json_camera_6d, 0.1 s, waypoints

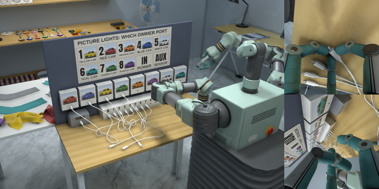R 352 -180 1754, -69 61 39, 34 74 -58, 31, tips 0 29 103, 18 11 146, -18 10 146. L 343 160 1676, -1 89 46, -99 -9 15, 15, tips 0 17 132, 12 -7 132, -13 -8 132. Base. Camera 924, 0 -88 -47
{"right": {"position": [0.352, -0.180, 1.754], "rotation": [0.642, 0.265, 0.719, 0.338, 0.745, -0.576], "gripper": 0.031, "thumb": [0.000, 0.029, 0.103], "index": [0.018, 0.011, 0.146], "middle": [-0.018, 0.010, 0.146]}, "left": {"position": [0.343, 0.160, 1.676], "rotation": [-0.171, 0.453, -0.875, -0.985, -0.086, 0.148], "gripper": 0.015, "thumb": [0.000, 0.017, 0.132], "index": [0.012, -0.007, 0.132], "middle": [-0.013, -0.008, 0.132]}, "base": [0.000, 0.000, 0.000]}

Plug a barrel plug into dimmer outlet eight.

{"right": {"position": [0.352, -0.180, 1.754], "rotation": [0.642, 0.265, 0.719, 0.338, 0.745, -0.576], "gripper": 0.032, "thumb": [0.000, 0.029, 0.102], "index": [0.019, 0.012, 0.146], "middle": [-0.019, 0.010, 0.146]}, "left": {"position": [0.343, 0.157, 1.675], "rotation": [-0.171, 0.458, -0.872, -0.985, -0.084, 0.149], "gripper": 0.000, "thumb": [0.000, 0.013, 0.130], "index": [0.010, -0.005, 0.129], "middle": [-0.010, -0.006, 0.130]}, "base": [0.000, -0.001, 0.000]}
